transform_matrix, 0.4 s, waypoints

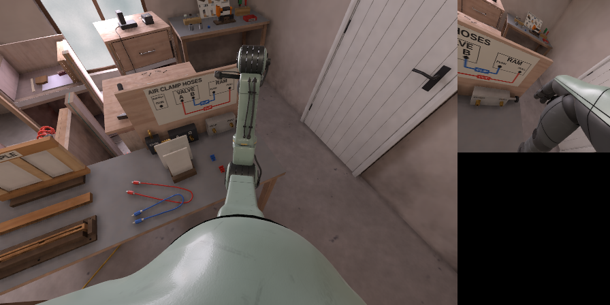R 713 52 1144, 0 0 -100, 100 0 0, 115, tips 19 -13 148, 27 125 149, 5 126 150, -16 126 145. Base. Head 10 54. Camera 103 12 1619, 58 10 -81, 17 -99 0
matrix: 0.000 1.000 0.000 0.713 1.000 0.000 0.000 0.052 0.000 0.000 -1.000 1.144; gripper: 0.115; thumb: 0.019 -0.013 0.148; index: 0.027 0.125 0.149; middle: 0.005 0.126 0.150; ring: -0.016 0.126 0.145
base: 0.000 0.000 0.000
head: 0.169 0.936

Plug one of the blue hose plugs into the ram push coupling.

matrix: 0.000 1.000 0.000 0.713 1.000 0.000 0.000 0.052 0.000 0.000 -1.000 1.132
